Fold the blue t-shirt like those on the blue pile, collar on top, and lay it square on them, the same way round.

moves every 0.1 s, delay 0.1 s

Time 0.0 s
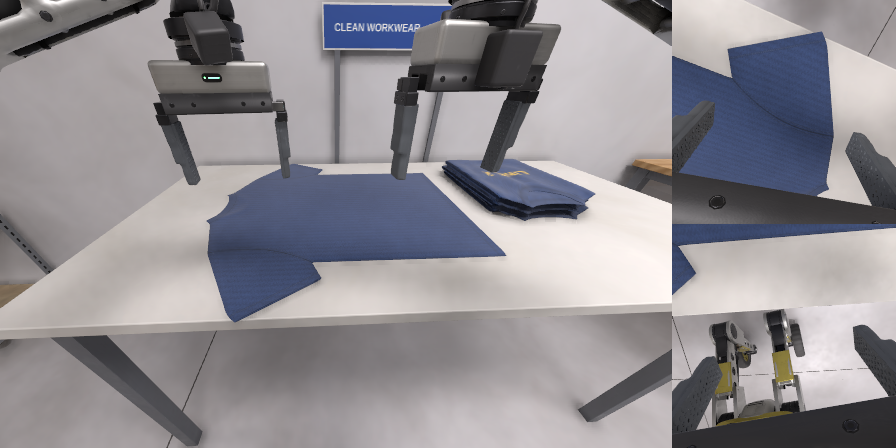C533 R532522314500600500598500520110e593500294 L467528324500600500402500480110e416502281 E488533

hold
R500498500 L500498500
R500492500e500492500 L500492500e500492500
R500484500e500483500 L500483500e500483500
R500477500e500478500 L500477500e500478500
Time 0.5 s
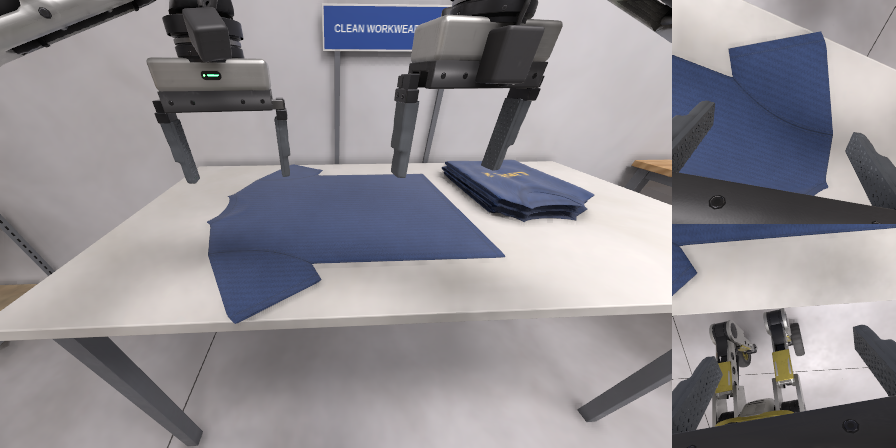C533 R532522314500600500598500520110e593500294 L467528324500600500402500481110e416502281 E488533

R500473500e498476500 L500473500e502476500
R500476500e499477500 L500476500e501477500
R500477500e500478500 L500477500e501478500
R500480500e500480500 L500480500e500479500
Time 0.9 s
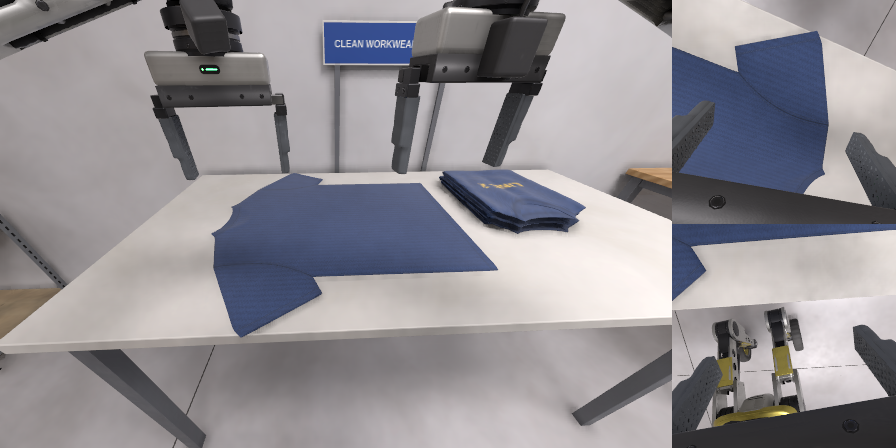C533 R532521314500600500598500520110e592500294 L467527324500600500402500480110e417502281 E488533

R500481500e500480500 L500481500e500480500
R500480500e500480500 L500480500e500480500
R500481500e500480500 L500481500e499480500
R500486500e502482500 L500486500e498482500
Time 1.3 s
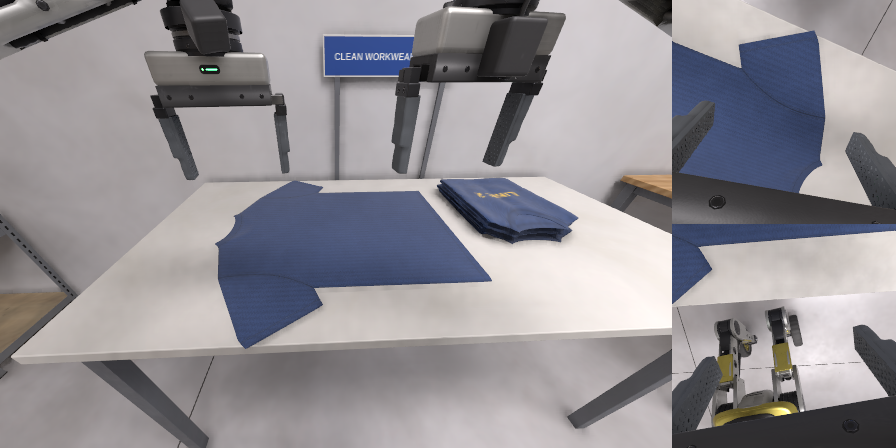C533 R532521314500600500598500520110e592500294 L467527324500600500402500481110e417501281 E488533

R500494500e502490500 L500494500e498491501
hold
hold
hold
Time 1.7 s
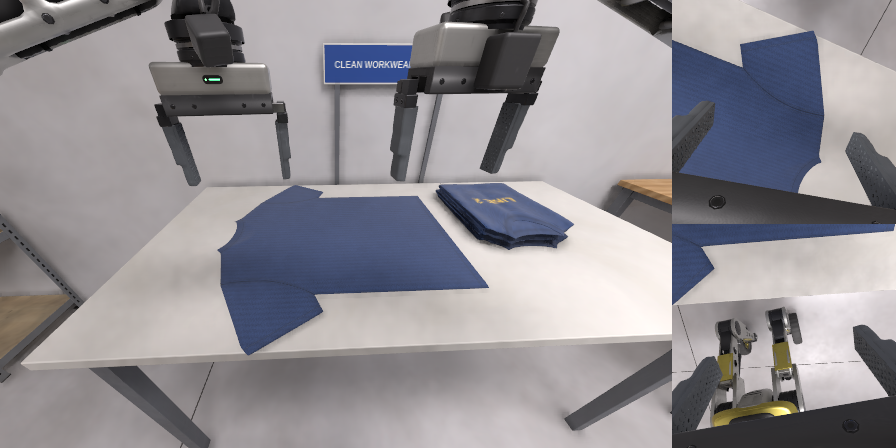C533 R532523314500600500598500520110e593501294 L467528324500600500402500480110e416502281 E488533

hold
R500499500 E500501
E497514
E493534
E489550
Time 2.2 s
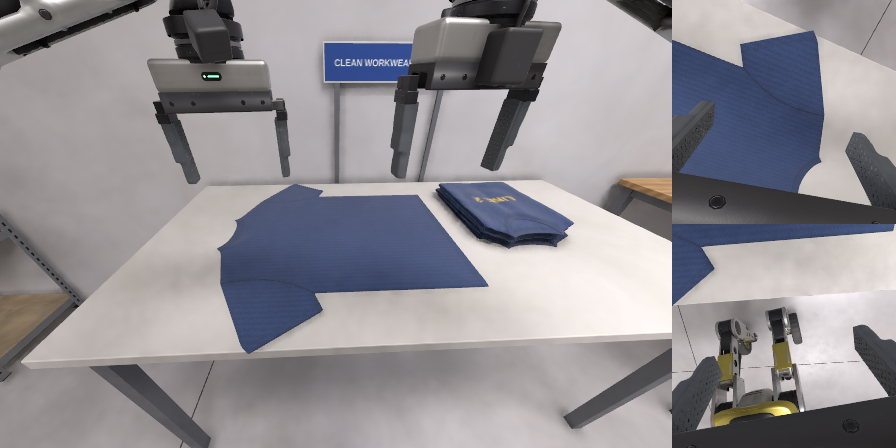C534 R531522314500600500598500520110e592500295 L466528324500600500402500480110e416502281 E488535

E490548
hold
hold
hold
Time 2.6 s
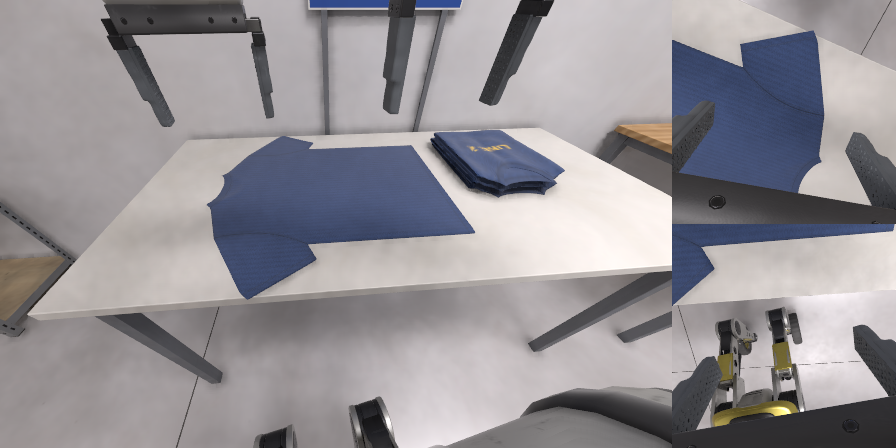C545 R528518317500600500597500524110e590496301 L463524325500600500403500476110e414498280 E486545

hold
hold
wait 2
R507505505500504500500e507501496 L499504498500497500500
R515510510500507500495e514501491 L498509497500494500495e493499496
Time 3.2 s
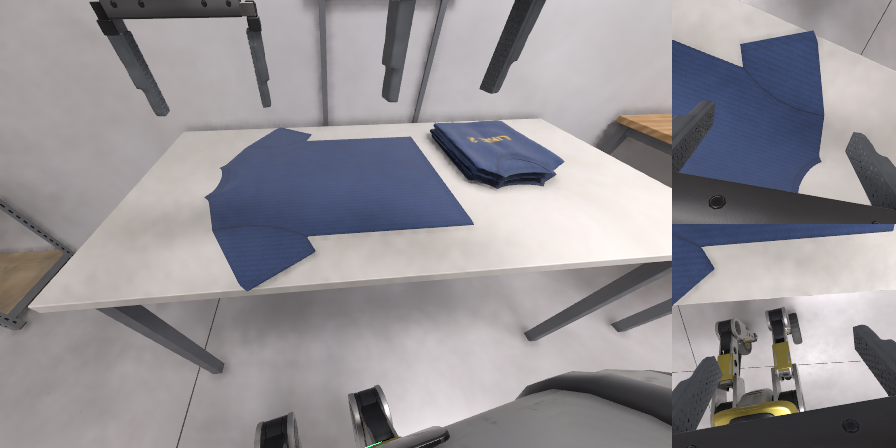C545 R529518318500600500598500522110e591496300 L462524325500600500403500475110e413498280 E486546

R520513514500509500500e517500487 L498513497500492500500e492496493
R521514515500511500496e517499486 L498514496500492500497e492494492
R522516516500512500500e516500486 L498515495500491500500e492494492
R523517516500512500496e515504488 L498517495500490500496e492495492
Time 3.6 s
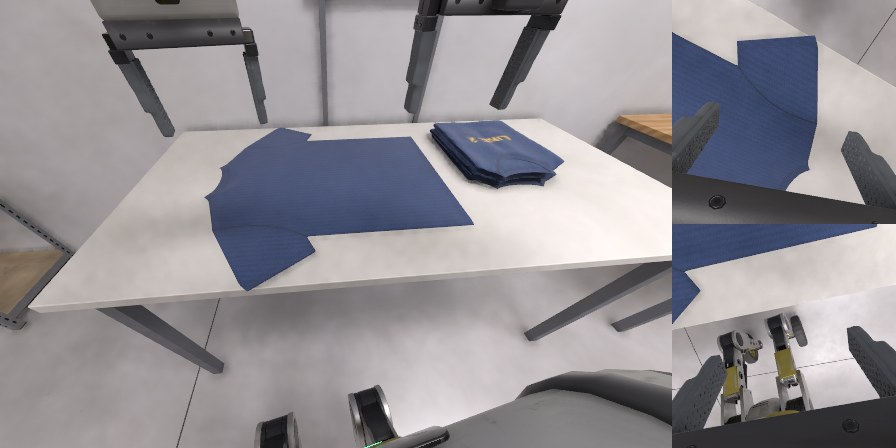C545 R538525325500600500600500506101e598496294 L461530323500600500407500463102e410496277 E486546

R524519517500513500500e515510492 L497518495500489500500e492499494
R525520518500514500496 L497519495500488500496e491504497
R525522518501515500500 L498520495500488499500e491506498
R525522518501516500495 L498521496500488500495
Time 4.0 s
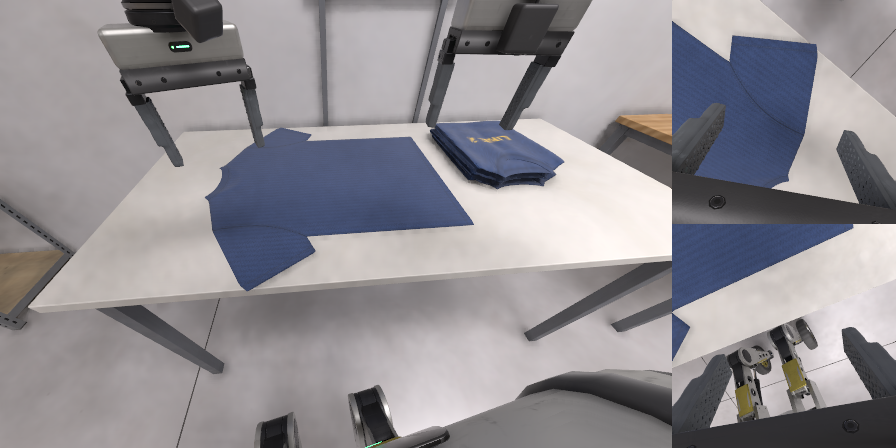C545 R549534332500600500599500485093e604501291 L460539321500600500415500447094e406497275 E486546

R525523517500517499500 L497522496500487500500
R525524517500517499495 L497523495500486500496
R523525517500517500500 L497524495500486500500
R523526516500517500495 L497524495500486500495
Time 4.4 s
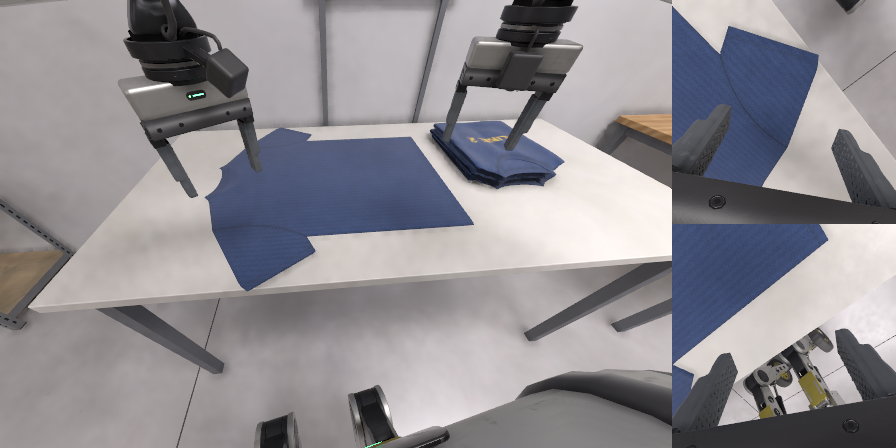C545 R559544339500600500592500461083e608507290 L459549319500600500428500431085e402500274 E486546

R522527515500517500500 L498524496500486500500
R520527515501518500495 L498525496499486500495
R519527514501518500500 L498525496500486500500
R517527512500518500495 L498525496500486500496e496505499
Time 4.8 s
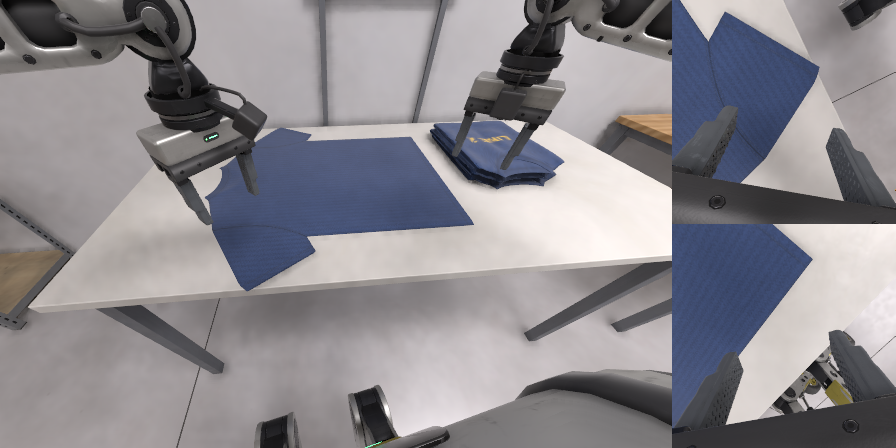C545 R568556346500600500578500438073e611513288 L458560317500600500444500417075e400504274 E486546

R516527511500518500500 L499525497500486500500
R514528510500517499496e502505499 L499524497500486500495
R513527509501517500500e502505499 L499524497500486499500
R511526508501517500495e501505500 L498524498500486499496
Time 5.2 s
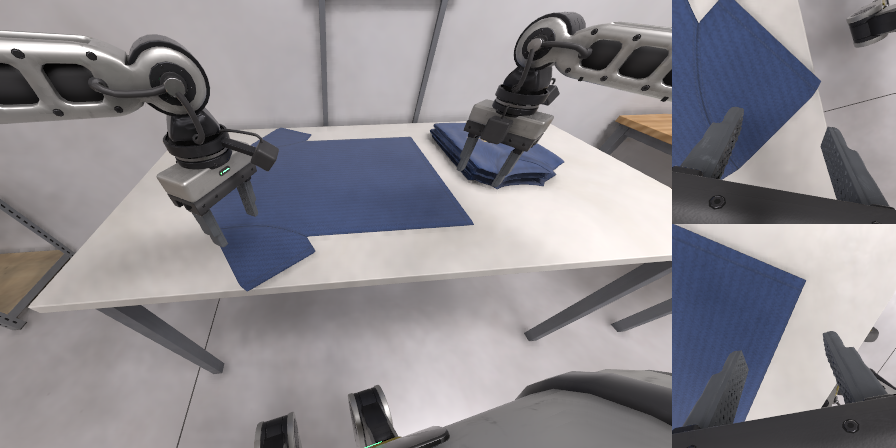C545 R575568350500600500559500419064e612516288 L458571315500600500463500407066e399507274 E486546

R510526507500516500500 L498524498500487500500
R508525506500515500496 L499523498500487501497
R507524504500515500500 L500522498500488500500
R506524503500515500496 L500521499500489500496
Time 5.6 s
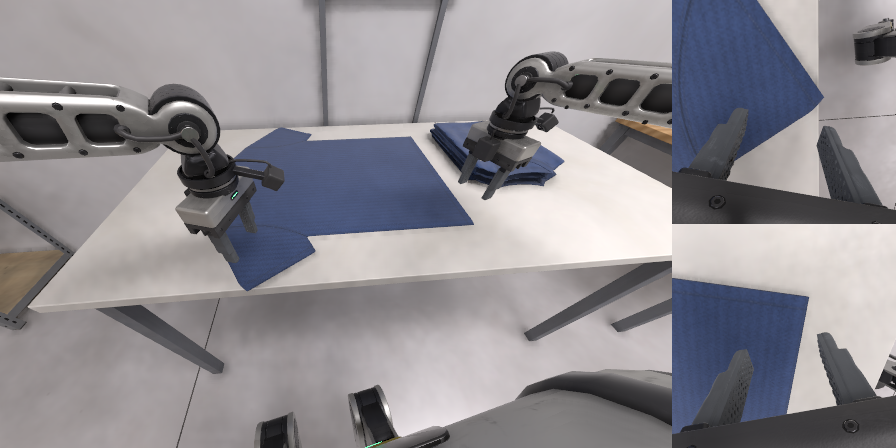C545 R579579353500600500538500408055e612518289 L457581315500600500482500402059e398511275 E486546

R504523503500514500500 L499520500500489500500
R503521503501513500500 L499519499500489500497
R502520502501512500500 L500518499500490500500
R501518501500511500495 L500516499500491500500
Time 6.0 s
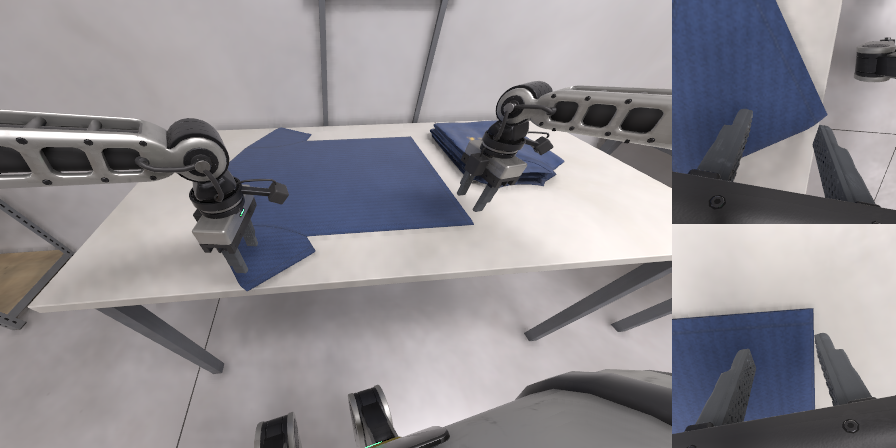C545 R580589354500600500519500402051e611521290 L457589314500600499498499400052e399515277 E486546

R501516501500509500500 L500515500501492500500
R500514500500508500500 L500512500500494500500
R500508500500505500500 L500507500500497500500
R500503500 L500502500500499500503
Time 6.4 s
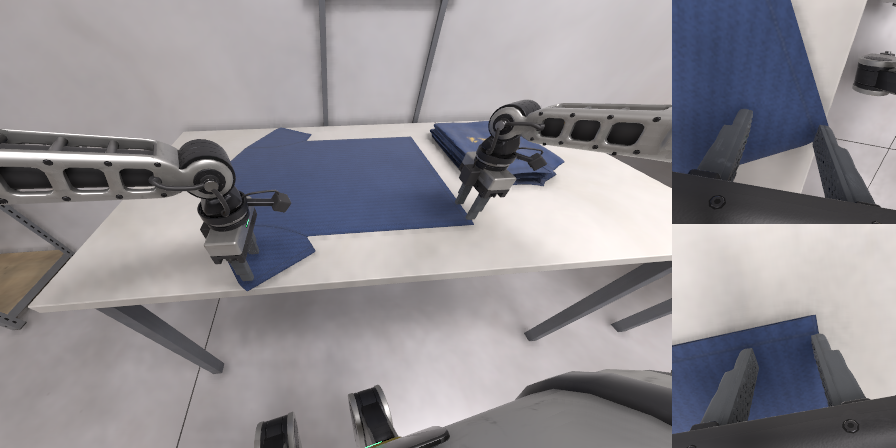C545 R580594354500600500507500400046e611522291 L457594314500600500507500400052e399517277 E486546

hold
L500500500500500500495
L500500500
hold
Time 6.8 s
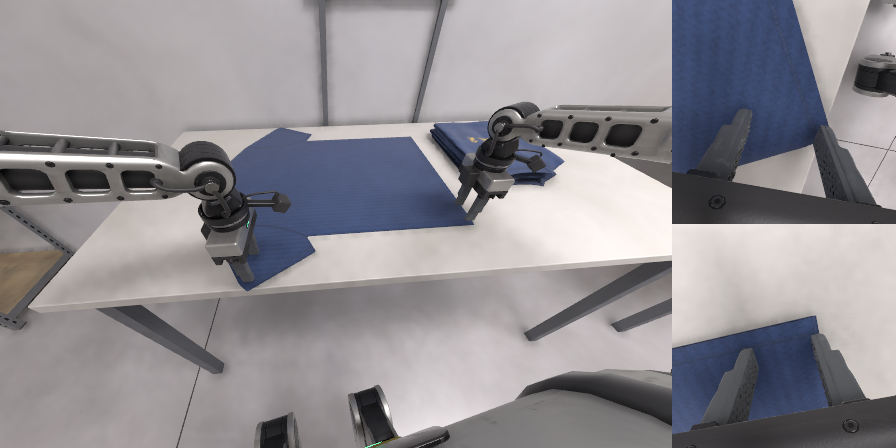C545 R580594354500600500507500400046e611522291 L457594314500600500507500400050e399517277 E486546

hold
R500502500 L500502500
R500504500 L500504501
R501506500 L500506501
R501507500 L500507500
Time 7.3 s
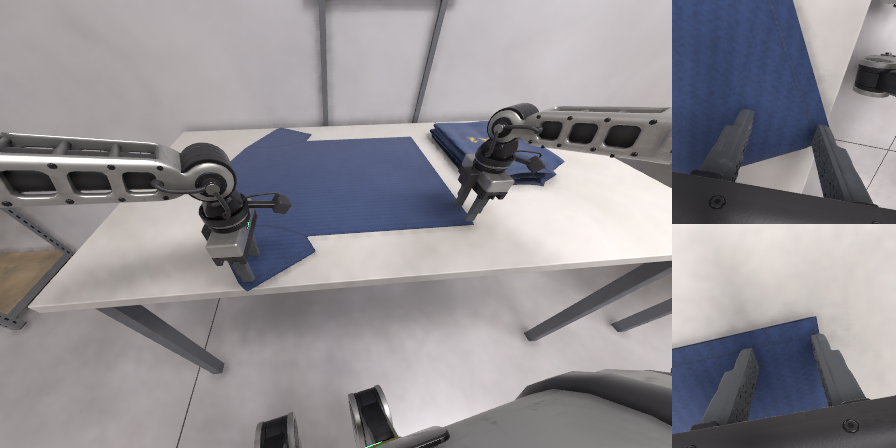C545 R580595354500600500507500400046e611522291 L457595315500600500507500400050e399518278 E486546

R500507500 L500507500
R500507500 L500507501
R500506500 L500506501
R500505500 L500505501e503499502
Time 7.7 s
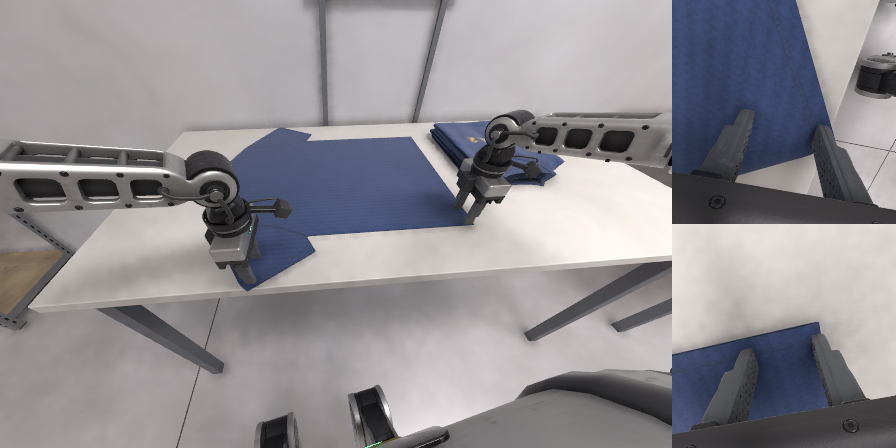C545 R580599354500600500507500400046e610523292 L457598315500600500507500400050e399520278 E486546

hold
L500503500
hold
hold
R500503500499500500492 L500503500500500500492
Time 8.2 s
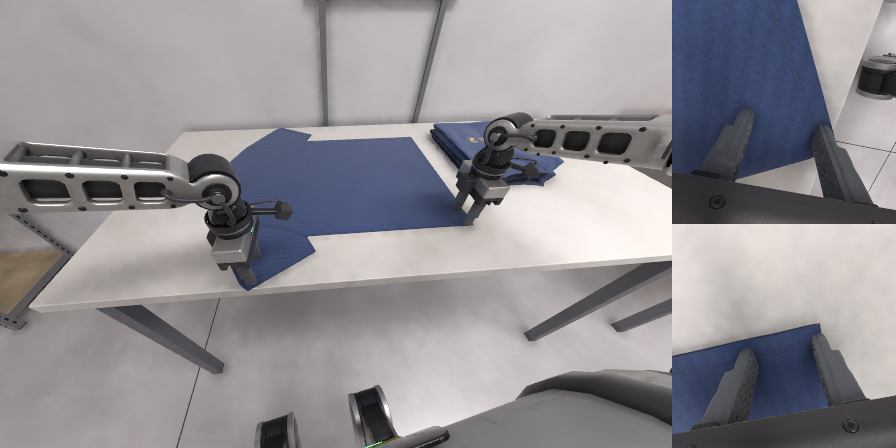C545 R580599354500600500507500400046e611523292 L457599315500600500507500400050e400519279 E486546

hold
hold
hold
R501503500500500500494 L499503500500500500493
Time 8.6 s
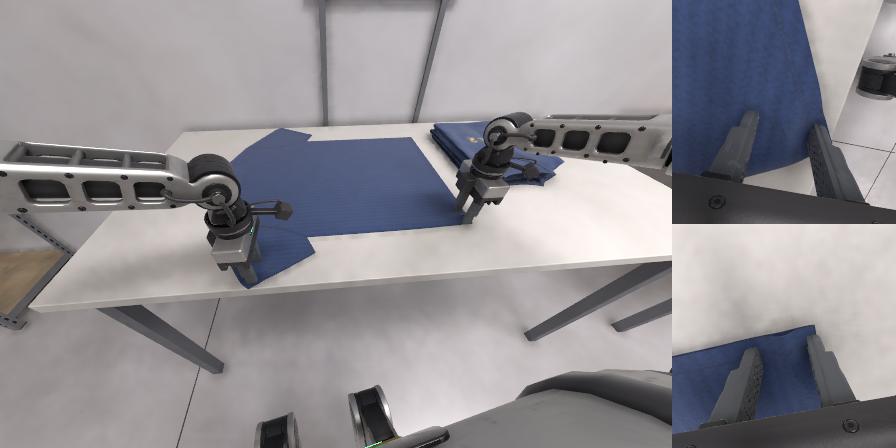C545 R580599354500600500507500400038e610523292 L457599315500600500507500400042e400519279 E486546

hold
hold
R500503499
R500503499499500500493 L499503500499500500492
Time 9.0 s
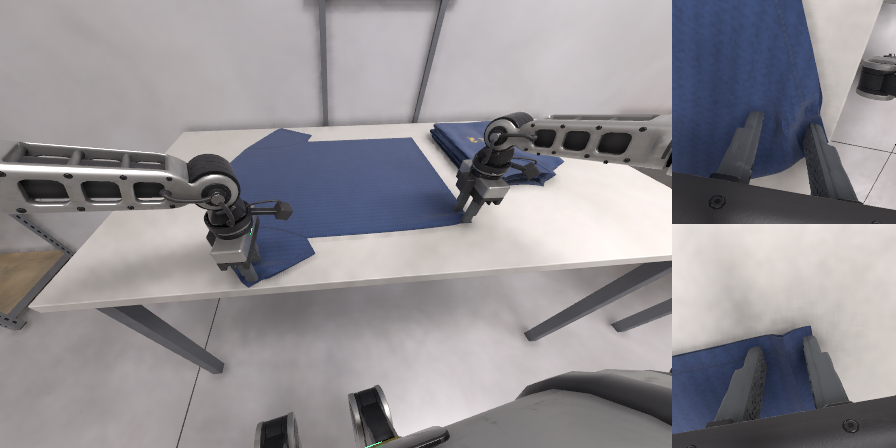C545 R580599354500600501507501400032e610523292 L457599315500600500507500400035e400519279 E486546

hold
hold
hold
R501504499499500500494 L500503500500500500493
hold
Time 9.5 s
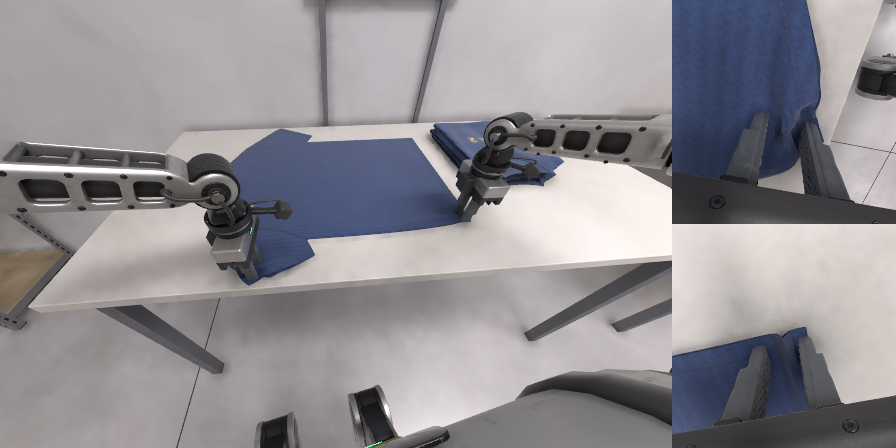C545 R580599354500600500507501400019e610523292 L457599315500600500507500400020e400519279 E486546

hold
hold
R500503499500500500493 L499503500500499501493
hold
L500503499500500500500
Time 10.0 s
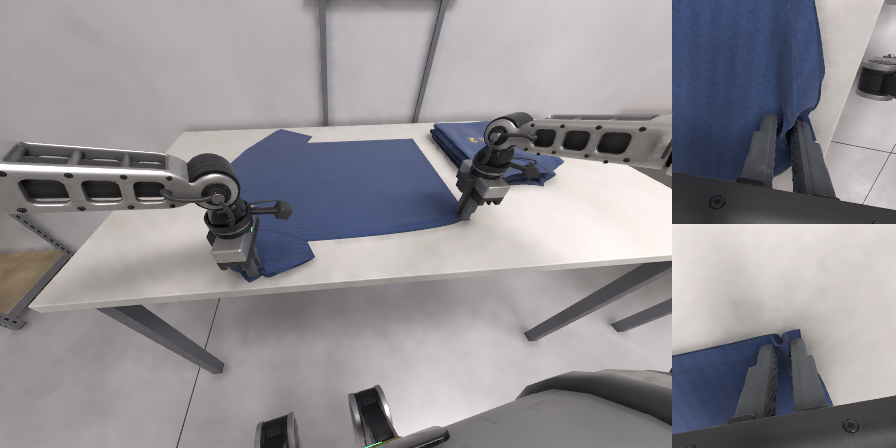C545 R580599354500600501507501400013e611523292 L457599315500600500508500400014e400519279 E486546

hold
R501504499499500499495 L499503500499500500494
hold
R501504499499500500500
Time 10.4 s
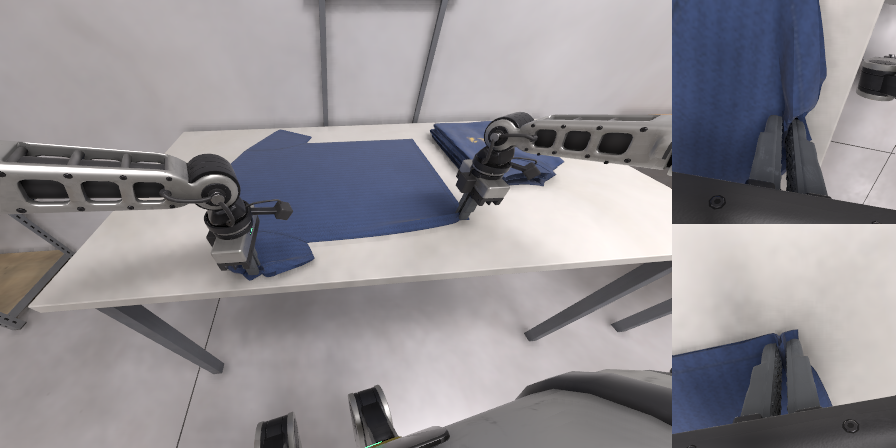C545 R580599354500600501507501400007e610523292 L457599315500600500507500400006e400519279 E486546

hold
L500503500500500500495
hold
hold
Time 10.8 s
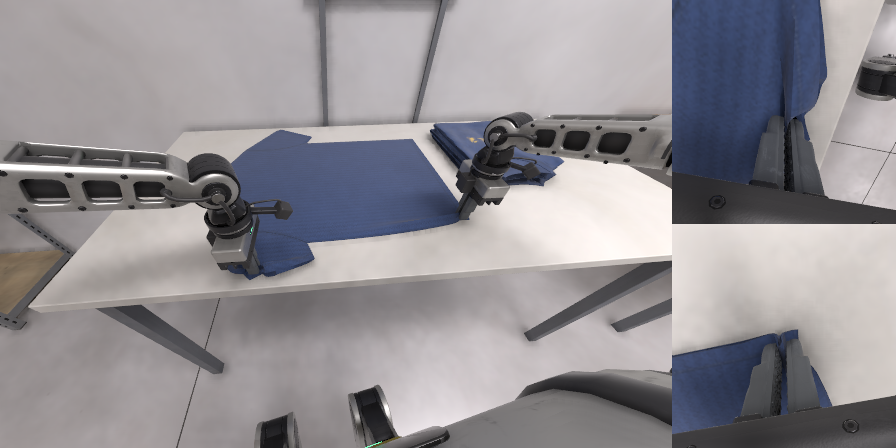C545 R580599354500600501507501400007e611523292 L457599315500600500507500400003e400519279 E486546

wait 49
R501499498 L499498498
R501494496 L500494496
R501491496500500500495 L500490495
R501490495 L500489495
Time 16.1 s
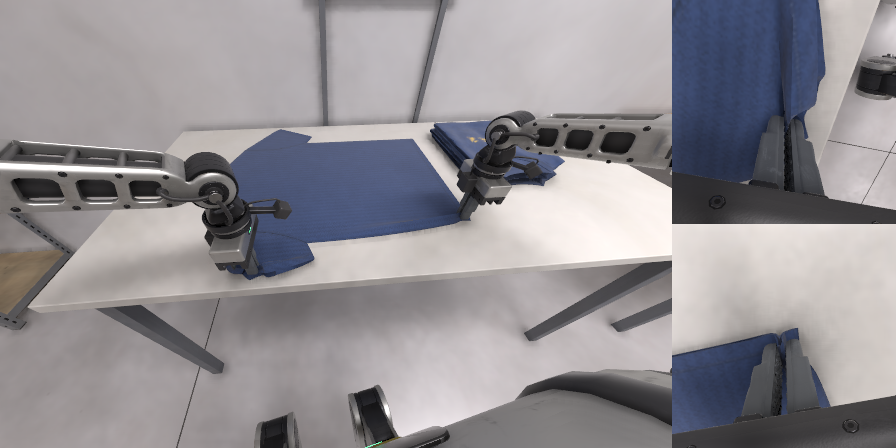C545 R581597353500600500507500400005e612523290 L457597314500600500507500400003e399517277 E486546

R500493493 L500493493
R500497490 L501497490499500500500
R501499488 L501499488498500500500
R501500487 L502499486498500500500
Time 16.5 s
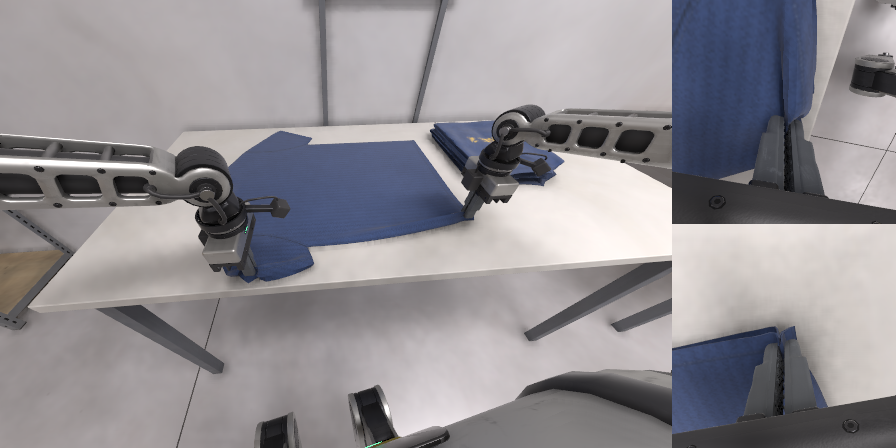C545 R581595350500600500507500400004e614523287 L457594310500600499508499400003e398516276 E486546

R501500485 L502499484498500500500
R501499483 L501499482497500500500
R502499481 L501499481497500500500
R502500481 L501499481497500500500
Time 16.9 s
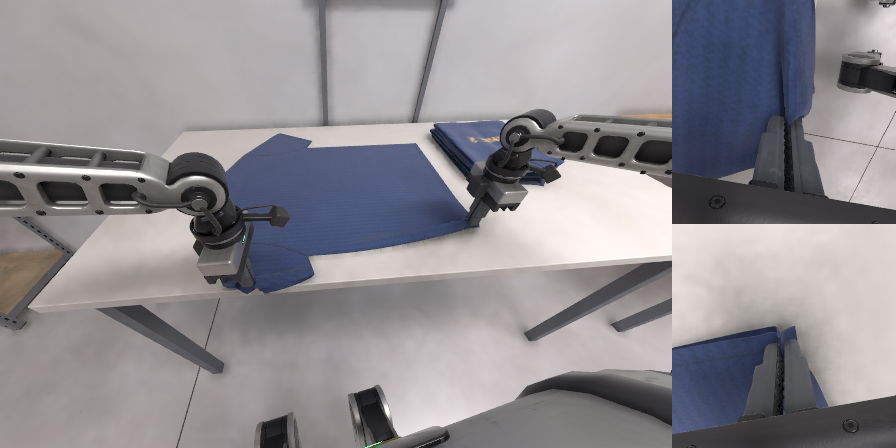C545 R581594343500600500507500400004e618525281 L458594303500600496508496400003e396516275 E486546

R502500480 L502499480497500500500
R502499479 L502499479497500500500
R501499479 L502499478497500500500
R501499479 L501499478497500499500
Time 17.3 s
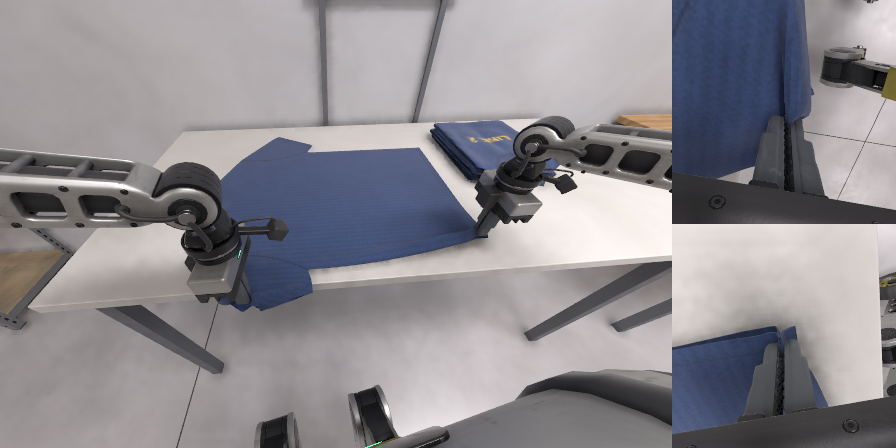C545 R582594334500600501507501400004e621528273 L458593294500600492508492401003e394516273 E486546

R502499479499500500500 L501499479497501499500e497496496
R502499479 L502499479497500500500
R502500480 L502499479497500500500
R502500481 L501499479497500500500
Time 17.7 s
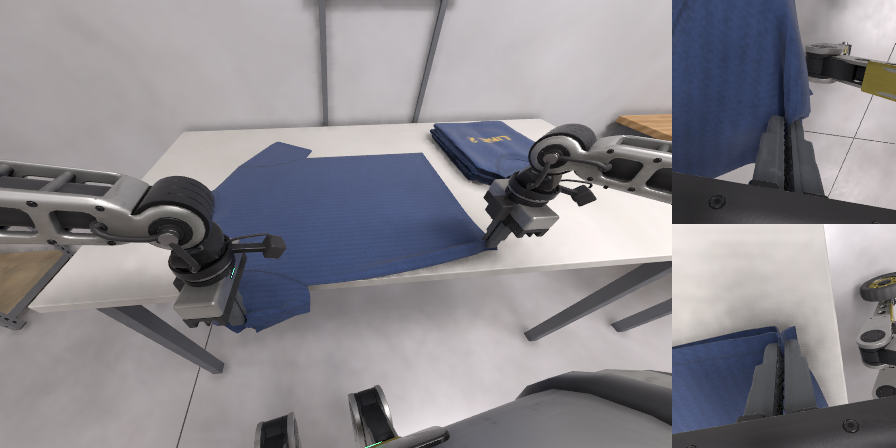C545 R583594325500600500507500400004e624531265 L459593285501599488508488401003e393515272 E486546

R501499481 L501499481497500500500
R501500482e503510482 L502499482
R501500484 L502499483498500500500
R501499486 L501499485498500500500
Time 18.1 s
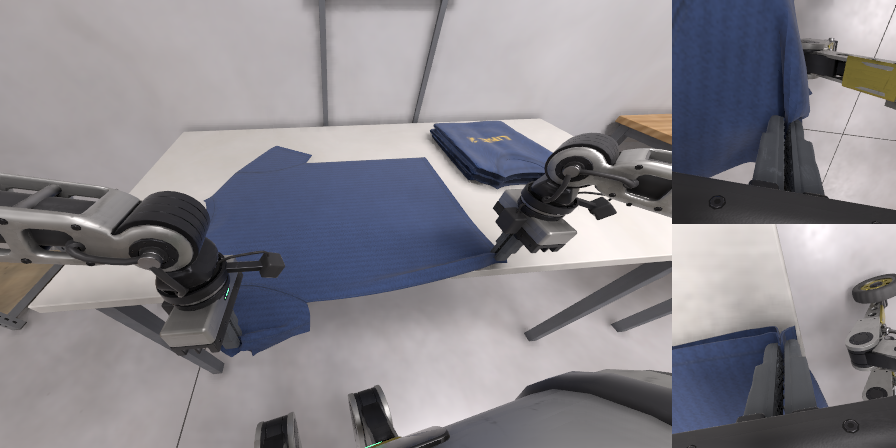C545 R583593317500600500507500400004e625534258 L460592277501599485508485401003e392515271 E486546

R501500487 L501499487498500500500
R501500489 L501499489498500500500
R501500494 L500500494
L500500498
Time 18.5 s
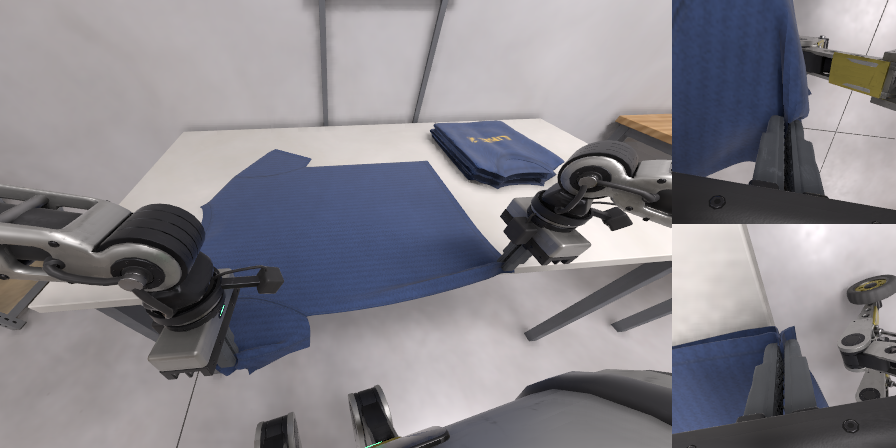C545 R584593312500600500507500400004e626536253 L460592272501598483508483402003e392515271 E486546

R500500500
hold
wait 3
R500498501 L500495503
R500495502499500500500 L500490506
